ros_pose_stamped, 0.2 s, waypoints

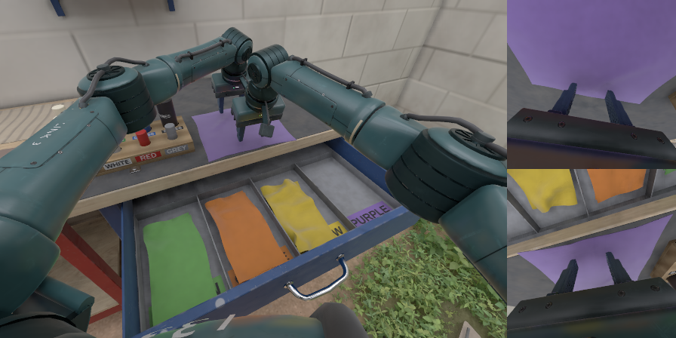R 572 191 872, 32 27 -91, -65 76 0, 52. L 700 306 872, 31 27 -91, -65 76 0, 53. Base. Head 19 41. Camera 109 27 1178, 71 24 -66, 32 -95 0
right_pose: {position: {x: 0.5721, y: 0.1913, z: 0.8716}, orientation: {x: -0.340, y: 0.916, z: 0.075, w: 0.200}}
right_gripper: {position: 0.0525}
left_pose: {position: {x: 0.7002, y: 0.3064, z: 0.8718}, orientation: {x: -0.339, y: 0.916, z: 0.076, w: 0.199}}
left_gripper: {position: 0.0532}
base: {forward: 0.0000, left: 0.0000, turn_left: 0.000}
head: {pan: 0.329, tilt: 0.720}

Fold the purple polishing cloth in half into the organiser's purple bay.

right_pose: {position: {x: 0.5749, y: 0.1922, z: 0.8705}, orientation: {x: -0.339, y: 0.915, z: 0.076, w: 0.205}}
left_pose: {position: {x: 0.7021, y: 0.3079, z: 0.8688}, orientation: {x: -0.339, y: 0.916, z: 0.075, w: 0.200}}
base: {forward: 0.0000, left: -0.0001, turn_left: 0.000}
